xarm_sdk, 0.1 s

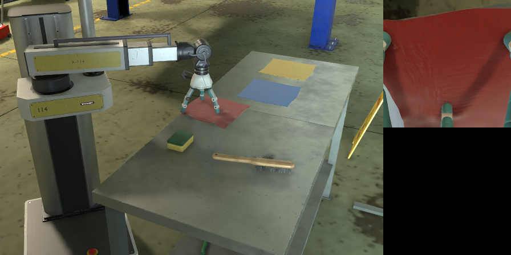R 133 584 15, 0 -1 -100, -12 99 -1, 142, tips 0 -82 147, 71 41 147, -71 41 147. Camera 1637 34 792, -83 28 -48, 32 95 0
arm.set_servo_cartesian([132.6, 584.4, 15.4, -179.6, -0.2, -173.1])
arm.set_gripper_position(850)
arm.move_thumb(0.0, -81.8, 147.0)
arm.move_index(70.9, 41.1, 146.6)
arm.move_middle(-70.7, 40.7, 146.9)

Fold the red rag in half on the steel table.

arm.set_servo_cartesian([129.4, 584.6, 15.2, -179.9, -0.2, -173.1])
arm.move_thumb(0.0, -81.3, 147.2)
arm.move_index(70.8, 41.1, 146.6)
arm.move_middle(-70.6, 40.7, 147.0)
